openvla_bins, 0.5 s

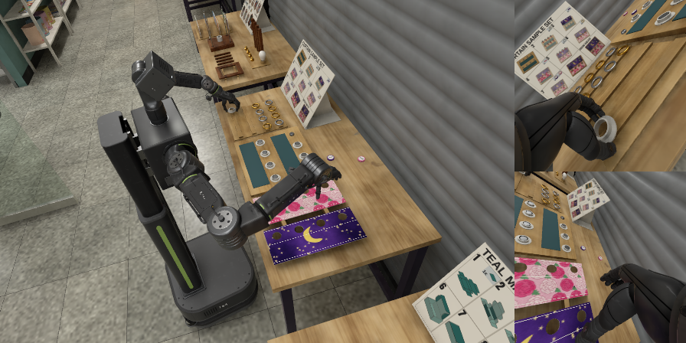R 224 49 1152, 13 70 70, 52 -65 56, 81, tips 13 -10 103, 18 89 104, 3 89 105, -11 90 102, -24 88 86. L -139 -335 1869, 15 70 69, -99 12 9, 42, tips 12 -12 104, 20 -67 105, 5 -67 105, -8 -35 52, -18 -33 48. Base. Camera 1065, -13 -71 -70

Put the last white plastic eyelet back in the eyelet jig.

128 128 128 128 128 128 255 128 128 128 128 128 128 128 128 128 128 128 128 128 128 128 177 145 90 130 136 137 84 129 127 128 128 128 128 128 128 128 128 128 128 128 128 128 128 128 128
